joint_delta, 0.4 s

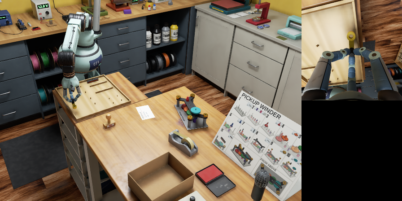R joints 57 60 43 7 72 99, 347 -585 874, -1 -2 -100, -93 -37 2, 10, tips 0 -13 146, 11 7 146, -11 7 145. Torso joints 233. Base. Camera 1424 -1591 1824, -41 72 -56, 87 50 1

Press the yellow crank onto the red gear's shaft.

R502488522501490467490t500515492i481490488m518489488 B500500500
